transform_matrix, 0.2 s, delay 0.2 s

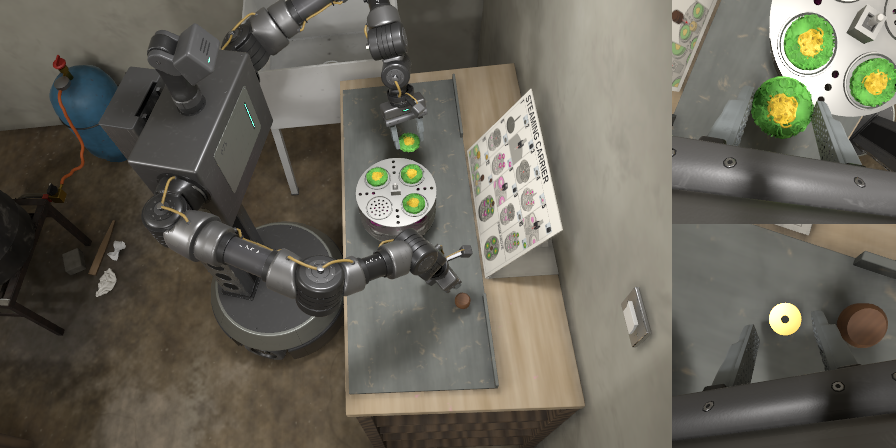R 683 -115 56, 25 26 -93, 72 -69 0, 52. L 516 185 216, 19 -30 -93, -85 -52 0, 57. Camera 744 -729 1506, -24 43 -87, 96 26 -14
right matrix: 0.645 0.723 0.247 0.683 0.675 -0.691 0.259 -0.115 0.358 0.000 -0.934 0.056; gripper: 0.052
left matrix: 0.485 -0.853 0.190 0.516 -0.797 -0.521 -0.304 0.185 0.359 -0.004 -0.933 0.216; gripper: 0.057

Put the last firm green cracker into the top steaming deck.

right matrix: 0.645 0.723 0.247 0.684 0.675 -0.691 0.260 -0.115 0.359 -0.001 -0.933 0.056
left matrix: 0.484 -0.855 0.187 0.488 -0.798 -0.519 -0.306 0.068 0.359 -0.002 -0.933 0.234; gripper: 0.051
